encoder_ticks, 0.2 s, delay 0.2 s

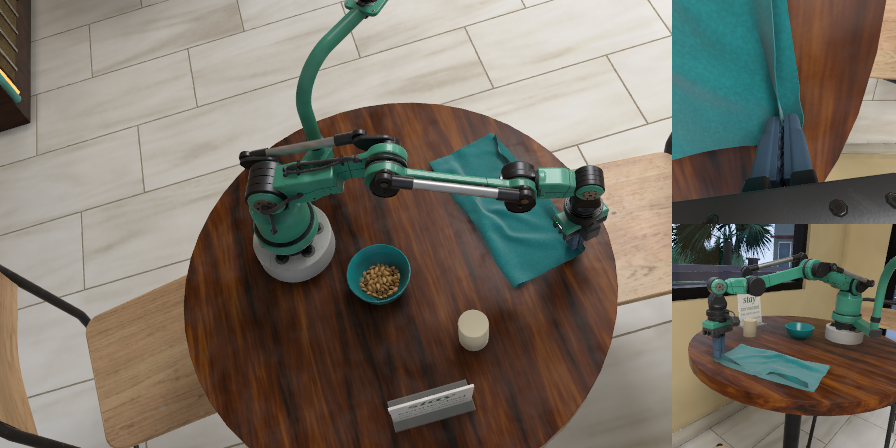R joints -26 76 104 0 90 60, 436 219 769, 0 1 -100, 56 83 0, 2. Camera 560 -387 1866, -39 35 -85, 84 52 -17
1747,2915,3232,2053,3072,2734,2

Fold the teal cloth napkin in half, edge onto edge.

1745,2935,3235,2053,3073,2736,0
